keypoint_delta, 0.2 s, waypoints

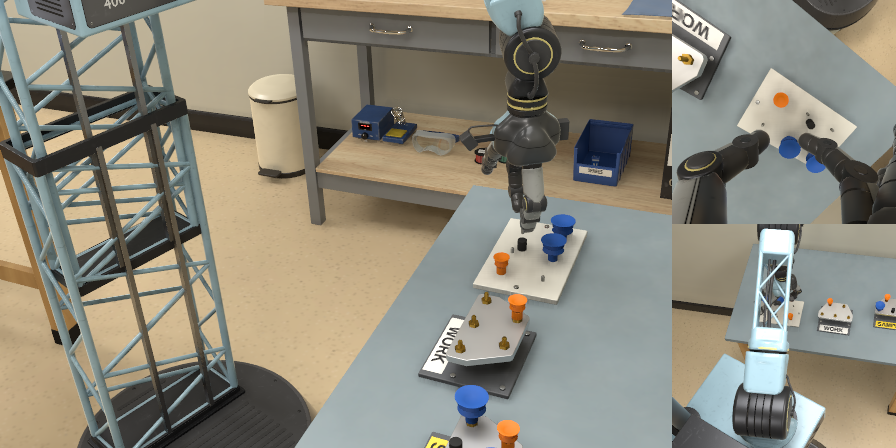R 242 733 1207, 0 100 2, -8 -2 100, 35, tips 0 -30 175, 30 124 157, 0 28 178, -30 124 157. Camera 1709, -4 52 85, 100 8 0

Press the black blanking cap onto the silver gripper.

R507507534501500495500501504t500500500i500500501m500500500r500500501
